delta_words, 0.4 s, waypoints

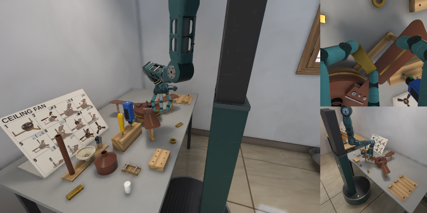R -2 373 784, -1 94 -33, -88 -17 -45, 70, tips 0 -37 152, 43 25 153, -38 22 154. Base. Camera 1249, -1 41 91, 100 3 0

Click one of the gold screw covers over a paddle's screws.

R left 71 up 17 away 57 ccw 9 close 14t500506499i500500500m506496499 B500500500
